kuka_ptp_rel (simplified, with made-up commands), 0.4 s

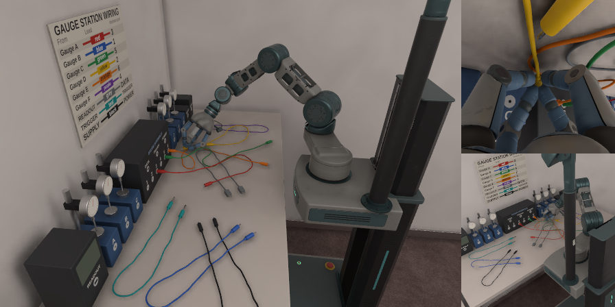R joints 81 -53 47 92 -42 15 -91, 621 -198 891, 54 45 -71, -6 87 50, 8, tips 0 -18 157, 18 0 157, 0 10 154, -9 0 154. Torso joints 590. Base. Camera 287 956 1566, 11 -85 -52, -99 -13 0

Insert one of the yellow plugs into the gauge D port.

PTP_REL {A1 1.82, A2 -2.77, A3 -7.00, A4 6.07, A5 4.42, A6 -1.89, A7 4.91}
GRIP(0.0)
